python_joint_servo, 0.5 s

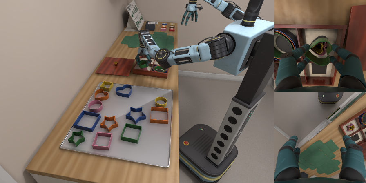R joints 96 30 -68 73 -93 115 134, 540 -180 1161, 0 0 -100, 0 100 0, 112, tips 19 -66 131, 19 66 131, -19 66 131, -19 -66 131. L joints 60 28 -47 63 -127 100 57, 590 258 923, 0 0 -100, 81 58 0, 52, tips 19 34 131, 19 -34 131, -19 -34 131, -19 34 131. Torso joints 729. Base. Camera -300 1040 1589, 61 -49 -63, -63 -77 0
right.servo_j([1.671, 0.523, -1.181, 1.281, -1.616, 2.015, 2.336])
right.gripper.move(0.112)
right.move_thumb(0.019, -0.066, 0.131)
right.move_index(0.019, 0.066, 0.131)
right.move_middle(-0.019, 0.066, 0.131)
right.move_ring(-0.019, -0.066, 0.131)
left.servo_j([1.043, 0.492, -0.812, 1.106, -2.208, 1.746, 1.000])
left.gripper.move(0.052)
left.move_thumb(0.019, 0.034, 0.131)
left.move_index(0.019, -0.034, 0.131)
left.move_middle(-0.019, -0.034, 0.131)
left.move_ring(-0.019, 0.034, 0.131)
torso.move(0.729)
base.move(0.000, 0.000, 0.000)

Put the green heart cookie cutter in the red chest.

left.servo_j([1.023, 0.485, -0.822, 1.085, -2.216, 1.709, 0.995])
left.gripper.move(0.037)
left.move_thumb(0.019, 0.030, 0.130)
left.move_index(0.019, -0.028, 0.130)
left.move_middle(-0.019, -0.029, 0.130)
left.move_ring(-0.019, 0.027, 0.130)
